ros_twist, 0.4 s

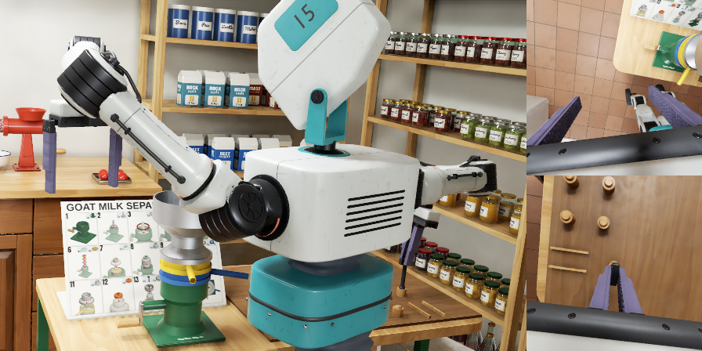R 299 -679 918, 6 16 -98, 94 -33 0, 13. L 426 310 1208, 0 0 -100, 0 -100 0, 128. Base. Camera -799 1010 1530, 70 -69 -20, -69 -72 8

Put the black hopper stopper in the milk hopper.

right_twist: {linear: {x: 0.002, y: 0.001, z: 0.037}, angular: {x: 0.00, y: 0.00, z: 0.00}}
right_gripper: {position: 0.000}
left_twist: {linear: {x: 0.000, y: 0.000, z: 0.000}, angular: {x: 0.00, y: 0.00, z: 0.00}}
left_gripper: {position: 0.128}
cmd_vel: {linear: {x: 0.000, y: 0.000}, angular: {z: 0.000}}
